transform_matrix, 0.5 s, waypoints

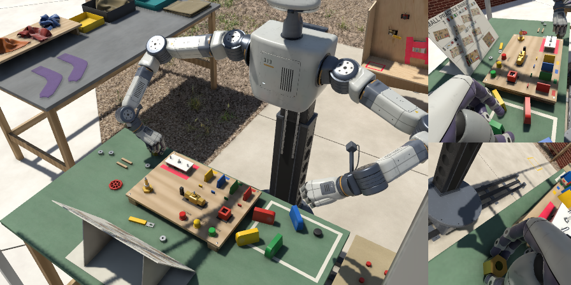R 395 -440 860, 0 0 -100, -35 94 0, 25, tips 15 26 125, 24 65 125, 6 66 125, -10 40 66, -21 39 60. L 470 301 1100, -38 -32 -87, -65 76 0, 14, tips 15 -26 125, 15 -67 126, 7 -43 74, -10 -40 66, -21 -39 59. Base. Camera 1294 532 2013, -61 -44 -65, -57 82 -3
right matrix: -0.936 -0.352 -0.001 0.395 -0.352 0.936 -0.005 -0.440 0.003 -0.004 -1.000 0.860; gripper: 0.025; thumb: 0.015 0.026 0.125; index: 0.024 0.065 0.125; middle: 0.006 0.066 0.125; ring: -0.010 0.040 0.066; little: -0.021 0.039 0.060
left matrix: -0.662 -0.647 -0.377 0.470 -0.561 0.762 -0.322 0.301 0.496 -0.001 -0.868 1.100; gripper: 0.014; thumb: 0.015 -0.026 0.125; index: 0.015 -0.067 0.126; middle: 0.007 -0.043 0.074; ring: -0.010 -0.040 0.066; little: -0.021 -0.039 0.059
base: 0.000 0.000 0.000

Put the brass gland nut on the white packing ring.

right matrix: -0.936 -0.352 -0.001 0.395 -0.352 0.936 -0.005 -0.440 0.003 -0.004 -1.000 0.870; gripper: 0.008; thumb: 0.017 0.045 0.119; index: 0.023 0.056 0.123; middle: 0.006 0.057 0.122; ring: -0.010 0.040 0.061; little: -0.020 0.039 0.054
left matrix: -0.666 -0.636 -0.390 0.470 -0.552 0.771 -0.317 0.301 0.502 0.004 -0.865 1.100; middle: 0.006 -0.043 0.074; little: -0.022 -0.039 0.059
